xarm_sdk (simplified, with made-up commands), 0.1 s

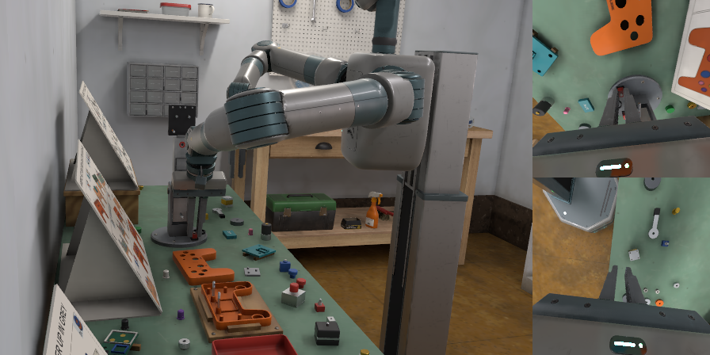R 423 -282 99, 0 1 -100, 98 21 0, 18. L 536 118 35, 6 -29 -96, 98 21 0, 12. Base. Camera 478 1505 503, -8 -97 -22, -100 7 6
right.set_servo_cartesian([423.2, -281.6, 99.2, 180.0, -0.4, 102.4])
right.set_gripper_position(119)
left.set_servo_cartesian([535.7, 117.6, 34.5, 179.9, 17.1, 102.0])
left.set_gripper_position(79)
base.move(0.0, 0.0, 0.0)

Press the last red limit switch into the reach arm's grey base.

right.set_servo_cartesian([423.0, -281.7, 98.6, 180.0, -0.3, 102.4])
left.set_servo_cartesian([535.7, 118.0, 37.6, 179.9, 16.9, 102.0])
left.set_gripper_position(2)
base.move(-0.2, 0.1, 0.0)
